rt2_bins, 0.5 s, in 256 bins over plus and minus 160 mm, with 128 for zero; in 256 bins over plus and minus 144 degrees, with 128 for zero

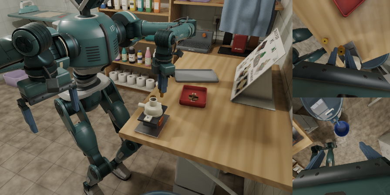R 381 -381 214, 0 0 -100, 0 -100 0, 110. L 412 57 119, -1 0 -100, 90 -44 -1, 24. Base. Camera 857 -560 560, -55 64 -54, 76 65 0

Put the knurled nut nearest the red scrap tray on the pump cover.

0 128 128 128 128 128 128 0 138 96 139 128 128 135 221 128 128 128
